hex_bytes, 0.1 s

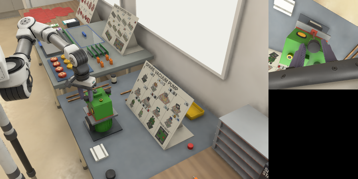R -259 723 905, 0 100 0, -92 0 39, 39. Base. Camera 953, -2 60 80, 100 3 0

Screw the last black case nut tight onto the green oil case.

8047FB8067FF7FB569A4F800800800
